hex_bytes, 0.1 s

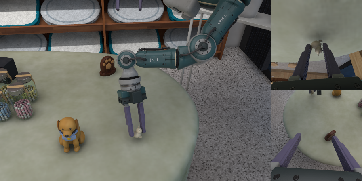R -20 363 985, 0 74 -67, -100 4 6, 80. L 18 590 520, 16 87 -47, 90 7 43, 30. Camera 1430, 1 63 77, 100 -2 0

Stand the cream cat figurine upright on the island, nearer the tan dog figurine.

80080080080080080000081580282F800800800CE0
